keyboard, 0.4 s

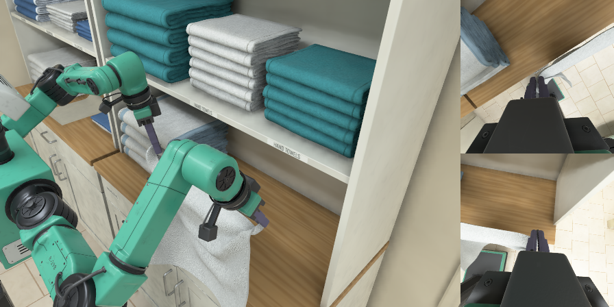R 65 513 537, 41 83 39, 73 -3 -69, 3. L -193 510 808, 19 98 8, 29 3 -96, 5. Camera 810, 0 55 84, 100 0 0

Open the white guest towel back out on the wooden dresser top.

R> a29 r39 s32 i2 e1 l6 z2 L> a31 r39 s29 k5 l1 z2
